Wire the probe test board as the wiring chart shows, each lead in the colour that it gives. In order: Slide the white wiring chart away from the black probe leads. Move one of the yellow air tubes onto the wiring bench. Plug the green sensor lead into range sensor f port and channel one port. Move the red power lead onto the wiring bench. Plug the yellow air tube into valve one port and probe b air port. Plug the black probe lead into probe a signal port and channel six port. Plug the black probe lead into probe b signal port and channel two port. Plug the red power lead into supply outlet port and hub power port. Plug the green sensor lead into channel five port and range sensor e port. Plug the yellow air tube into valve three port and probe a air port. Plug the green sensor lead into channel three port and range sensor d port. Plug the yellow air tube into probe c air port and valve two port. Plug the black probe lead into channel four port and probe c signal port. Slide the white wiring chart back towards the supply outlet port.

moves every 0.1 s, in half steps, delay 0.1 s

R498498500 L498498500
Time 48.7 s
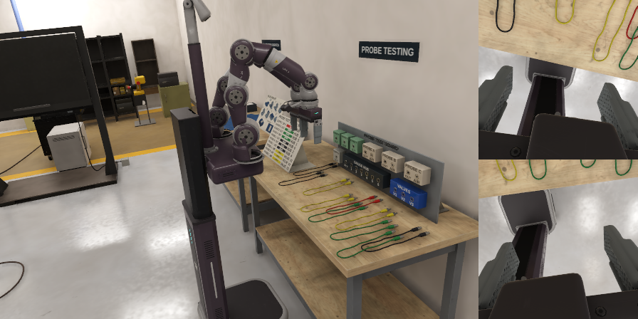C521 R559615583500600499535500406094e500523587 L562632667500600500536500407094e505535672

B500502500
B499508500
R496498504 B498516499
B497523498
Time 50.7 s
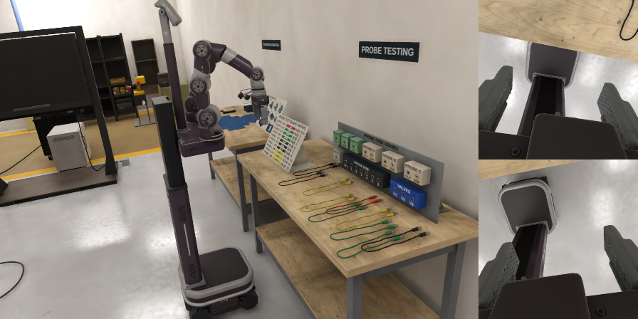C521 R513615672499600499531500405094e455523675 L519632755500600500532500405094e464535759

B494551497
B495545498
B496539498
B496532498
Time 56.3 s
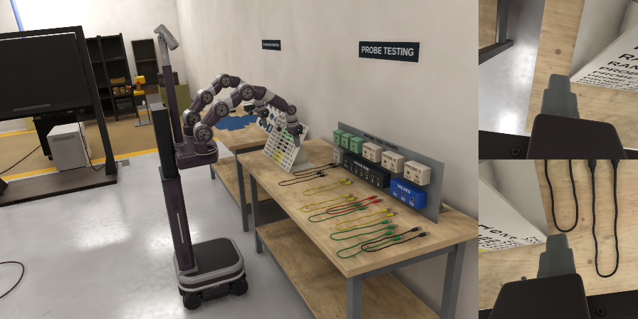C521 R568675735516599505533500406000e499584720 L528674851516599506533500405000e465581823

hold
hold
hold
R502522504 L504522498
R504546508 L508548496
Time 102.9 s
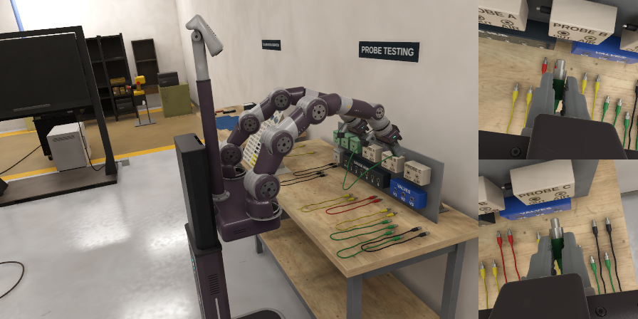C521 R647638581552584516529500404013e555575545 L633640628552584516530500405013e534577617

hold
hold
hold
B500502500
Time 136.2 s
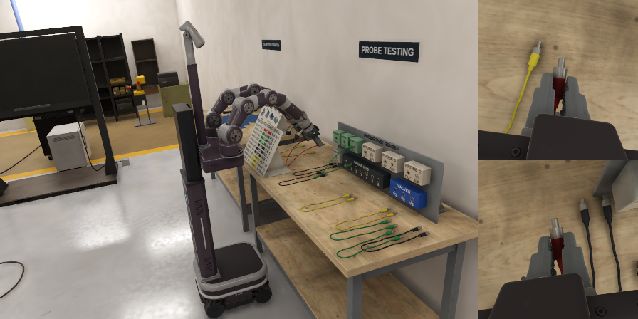C521 R607687762551584516530500405013e528596722 L596690801552584516530500404013e511595784

R540590508 L536584511
R534580507 L532574509
R526568505 L524560507
R518550503 L514544503
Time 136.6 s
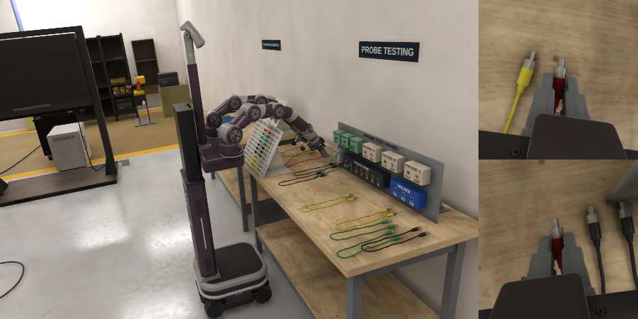C521 R615707765551584516530500405013e536615725 L604708803552584516530500404013e519613786

R510536500 L508532502
R504522498 L502520500
R502512498500500498515 L498512498500500500515
hold
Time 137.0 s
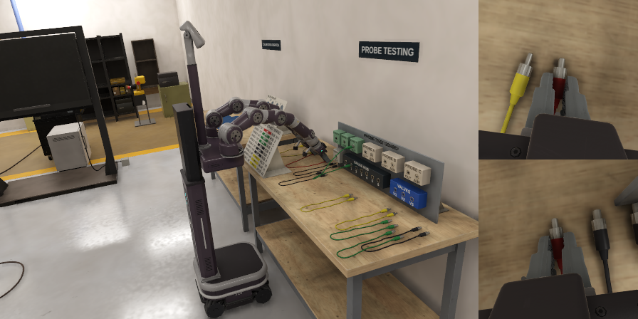C521 R617714765552584516530500405013e539625726 L606715804552584516530500404013e521622787

hold
L498498500
R498494500 L498496500
R498480500 L498480498
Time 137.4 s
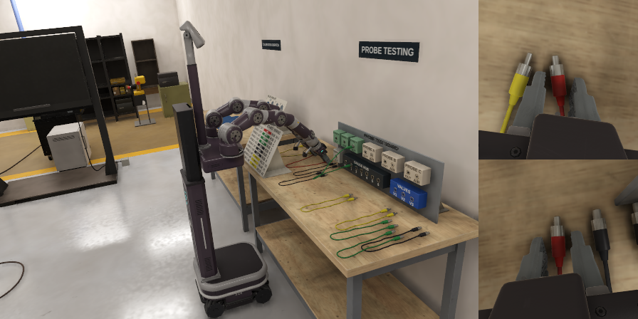C521 R617715765552584516530500405028e539626726 L606715804552584516530500404028e522623787

R496460498 L496460498
R490438496 L490438496
R484422495 L484424495
R480412493 L480410493
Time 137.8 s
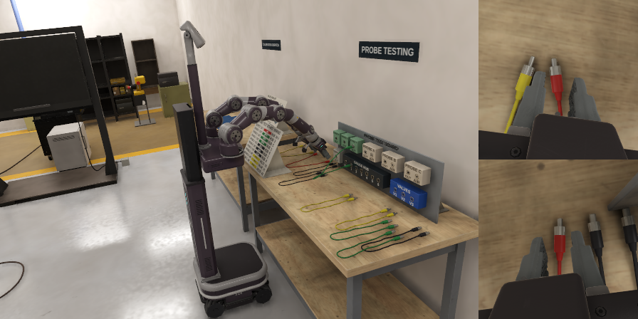C521 R616705765552584516530500405028e538619725 L605705804552584516530500404028e520616786

R478408493 L478406493
R476404493 L478404491
R476404493 L476404491
R476402493 L476402491
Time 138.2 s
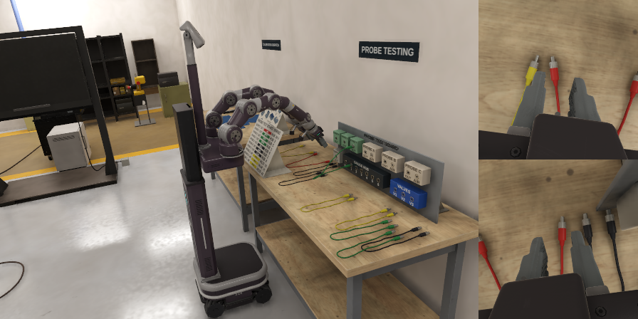C521 R612684763553583517530500405028e532602723 L600685802553584516530500404028e514599785

R476404493 L476404491
R478402491 L478404493
R478404491 L478406493
R478408493 L478408491
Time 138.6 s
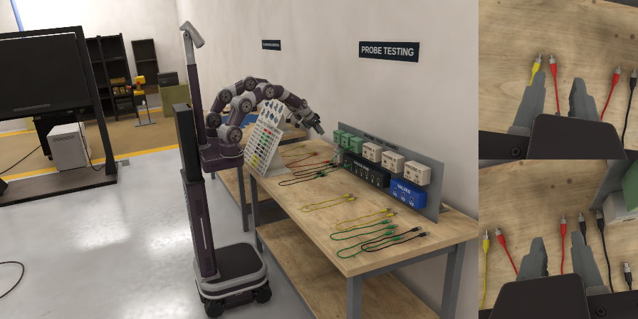C521 R607663762553583516530500405028e525587719 L596664801553584516530500404028e505584784

R480416493 L480416493
R484434495500500502500 L484432495
R488454496 L490456496
R494476498 L496476498
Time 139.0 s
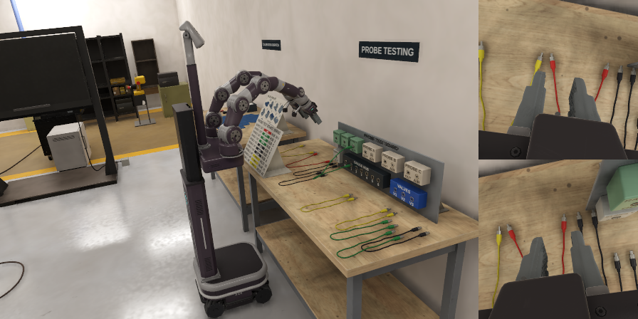C521 R603647761552584517530500405028e519577716 L592648799552584516530500404028e498574782

hold
hold
hold
L496498498
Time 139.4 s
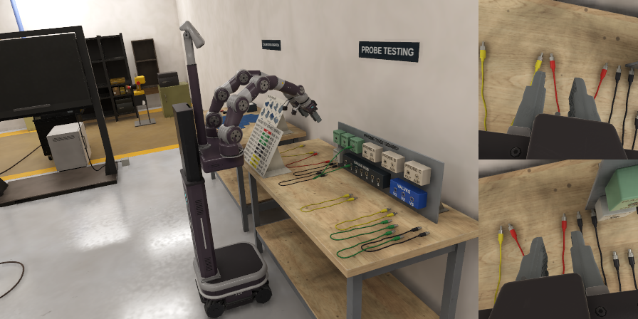C521 R603646761552584516530500405028e518576715 L592646799552584516530500405028e497573782

B500496500
B499489500
B498482500
B498475500
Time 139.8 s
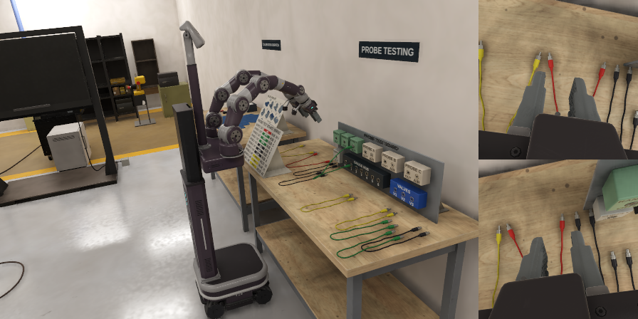C521 R603646758552584516530500405028e518576713 L592646797552584516530499405028e497573780

B497467500
B497460499
R498498496 B496455499
B496450500
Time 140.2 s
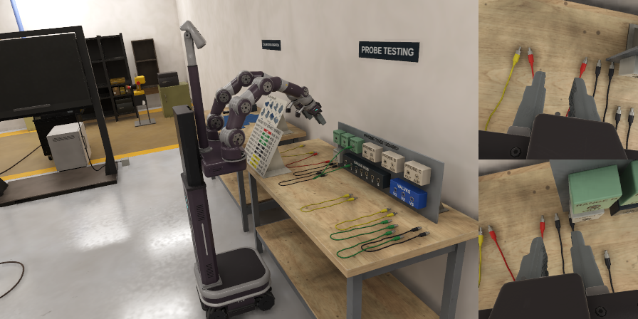C521 R607646742552584516530500404028e521576699 L596646781552584516529500404028e500573766

B495444500
B495439499
B494436499
B494434499
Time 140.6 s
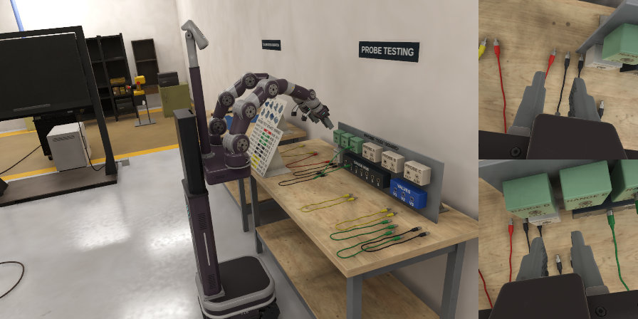C521 R612646717552584516530500404028e526576675 L601646756552584516529500404028e505573742

B494431500
B494431500
B494430499
B494431499
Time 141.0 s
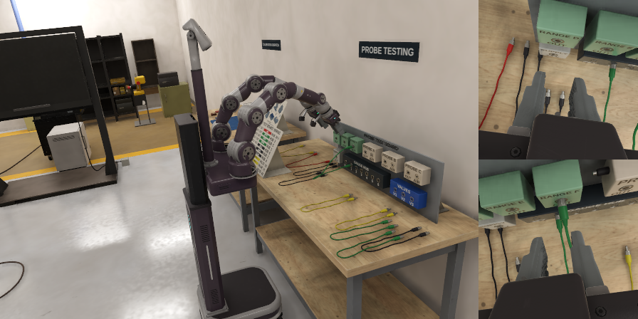C521 R619646687552584516529500404028e532576645 L607646726552584516529500404028e512573713

B494431499
B495434499
B495437500
B495441500
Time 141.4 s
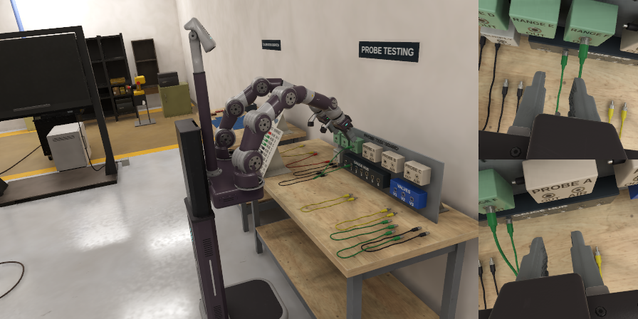C521 R625646656552584516529500404028e539576615 L614646695552584516529500404028e518573683

B495446499
B496450499
B496456500
B497463500
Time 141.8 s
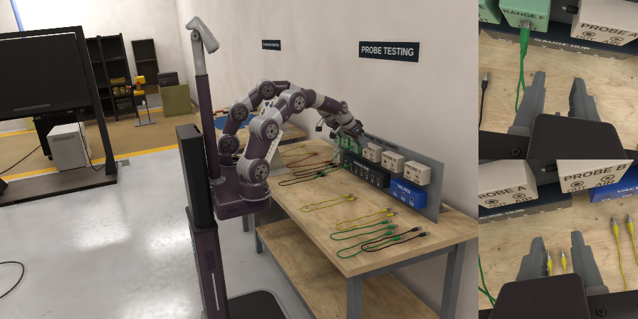C521 R630646633552584516529500404028e544576591 L619646672552584516529500404028e523573658

B497469500
B498476500
B499484500
B499491500
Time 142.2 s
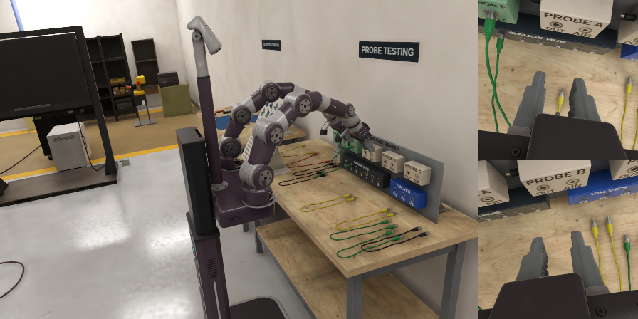C521 R632646621552584516529500404028e547576577 L622646659552584516529500404028e526573645

hold
hold
hold
hold
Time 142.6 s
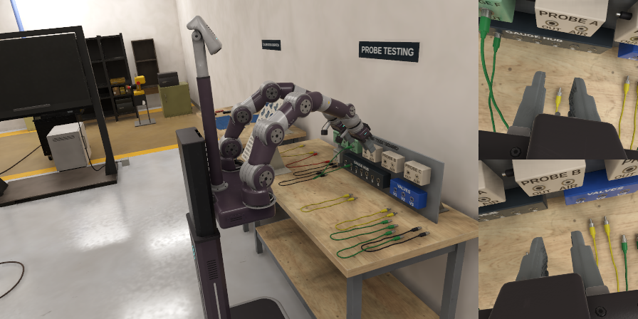C521 R632646620552584516529500404028e547576575 L622646659552584516529500404028e526573642

hold
R490518504 L495502514500498500500
R479538515 L490508535500496500500
R469558524 L487514553500492500500
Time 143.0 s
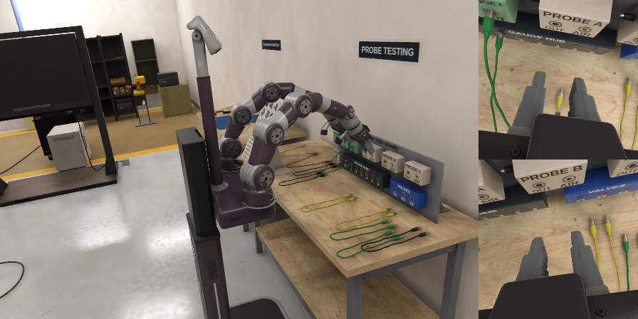C521 R631649621552584516529500404028e547576576 L621647661552584516530500405028e526573643

R463572528 L483516565500490500500
R461582530 L483516567500490500500
R461584528 L485514561502492500500
R463586524 L488510547502494500500
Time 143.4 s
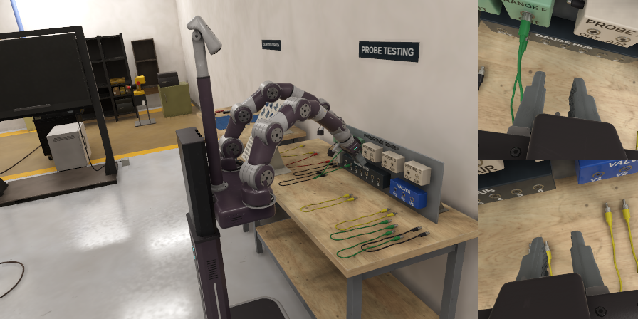C521 R624666627552584516529500404028e547581580 L618651675550584519536500407028e526574648

R463588522 L491506530502494500500
R465588518 L495502514
R467588514
R469584514 L498498498500500500500
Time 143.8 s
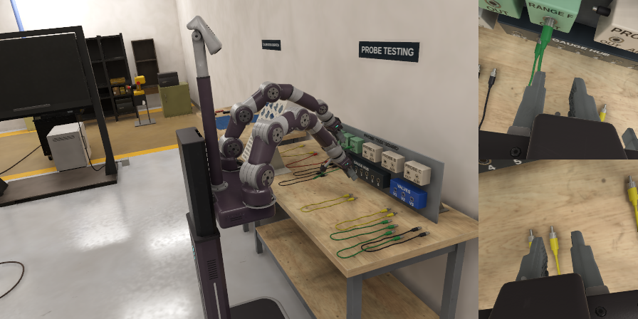C521 R616686632552584516529500404028e547592586 L617652681550584522539500408028e527575651

R471580511
R476560509
R484538505
R490518500
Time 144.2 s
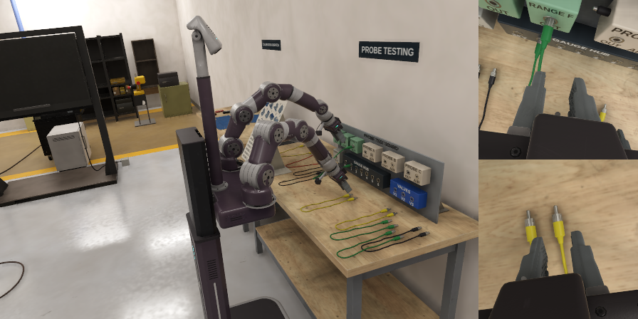C521 R611702635552584516529500404028e545605589 L617652681550584521539500408028e527575651

hold
hold
hold
R500498500
hold
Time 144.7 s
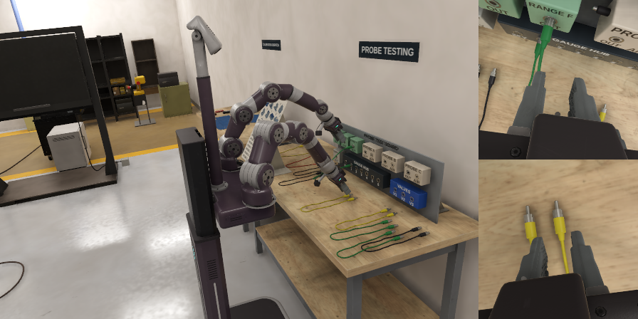C521 R610703635552584516529500404028e545607590 L617652681550584521539500408028e527575651

L500498498
L500498496
hold
hold
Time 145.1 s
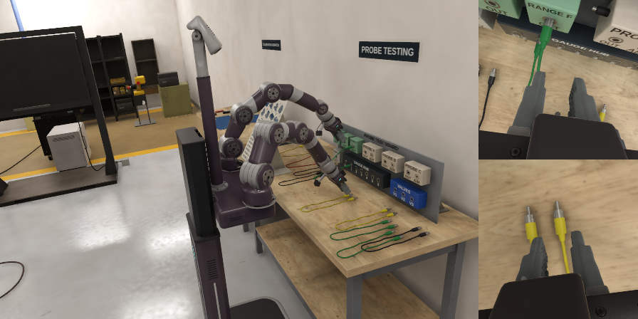C521 R610703635552584516529500404028e545607590 L617652681550584521539500408028e527575651

hold
R508510500500502500500
R520522501
R526532503500502500500
R526534505
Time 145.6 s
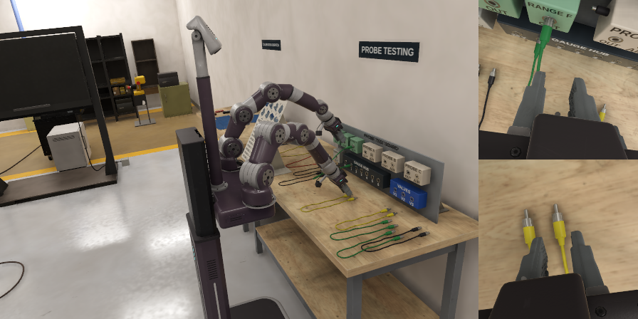C521 R612706635552584515528500404028e547610591 L617652681550584521539500408028e527575651

R520528505
R514520503
R506516500
R500510498
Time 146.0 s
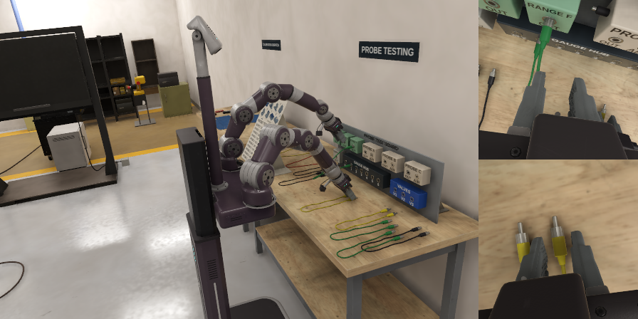C521 R618712637552584515528500404028e551617593 L617653681550584521539500408028e527575651

R498508498
R498506498
R498504498
R498502498
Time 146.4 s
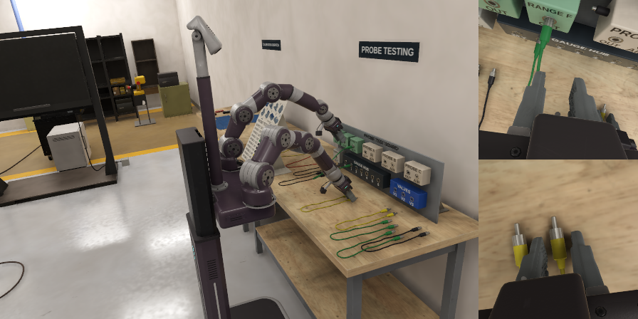C521 R618715637552584515528500404028e551619593 L617652681550584521539500408028e527575651

hold
R498500498
R498500498500500500472
hold
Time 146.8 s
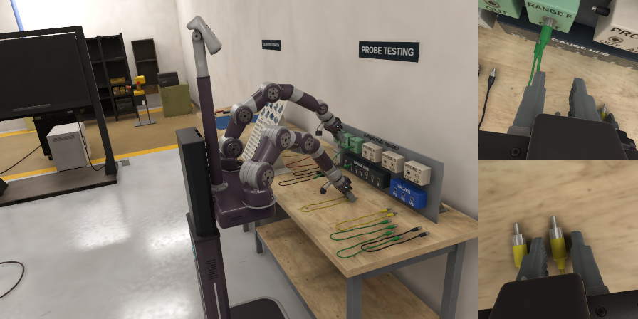C521 R618715637552584515528500404028e551619593 L617652681550584521539500408028e527575651

hold
hold
R500496498
R500478498
R500454496500502500500 L498500494
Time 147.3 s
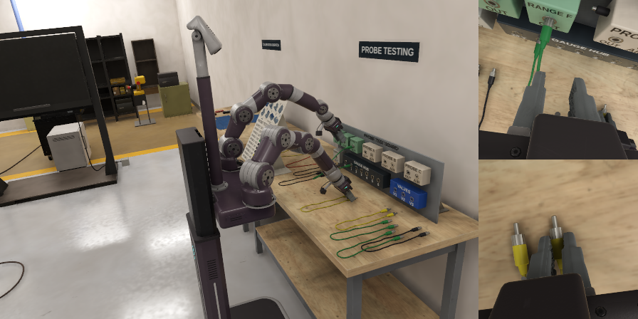C521 R618715637552584515528500404013e551619593 L617653681550584521539500408028e527575651

R501438480500506500500 L493510480
R504432458500512500500 L490522462
R509440431500520500500 L487534443500498498500
R512450411498526500500 L484546429500496500500
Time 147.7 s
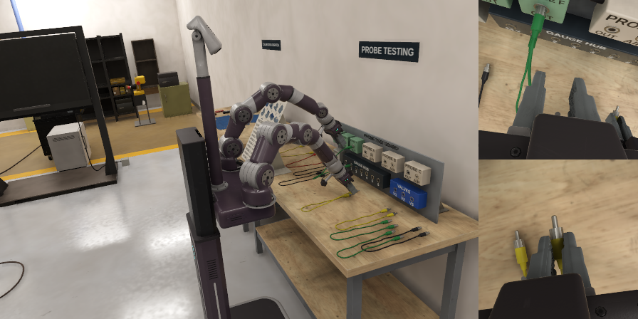C521 R619701631553584512522501402013e549609590 L616656675550584522540500408028e527575649

R513454401498528500500 L484552421500496500500
R515456401498528502500 L484556419
R513458405498528502500 L482554421500498498500
R512458413500526500500 L480556423
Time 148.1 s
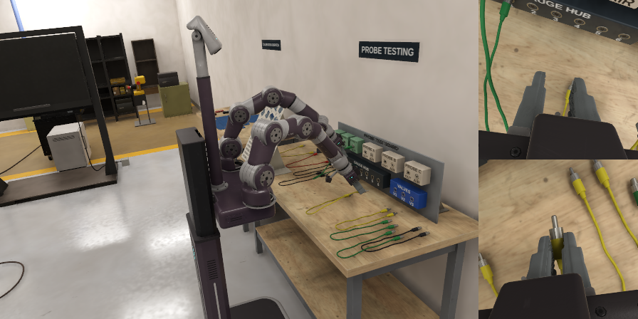C521 R622692610554584501502500400013e548599580 L613669658550584523542500409028e528579642

R507468432498520500500 L475562433498498500500
R504478454498514500500 L469572447498496500500
R503488476 L464576466
R500496492500504500500 L463574480
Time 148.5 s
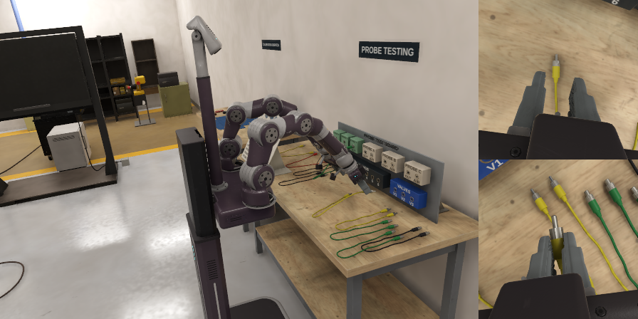C521 R624686597554584494489500401013e547593574 L607684645549584524544500410028e527587634

R498498500 L469558489
L478538495
L486518497
hold
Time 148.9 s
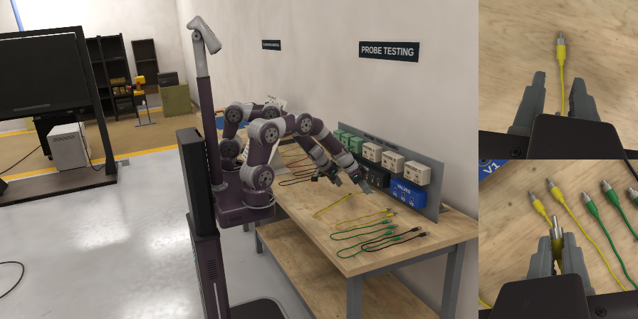C521 R624686597554584493488500401013e547593573 L602695643549584524544500410028e525596633

hold
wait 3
L498498502
hold
hold
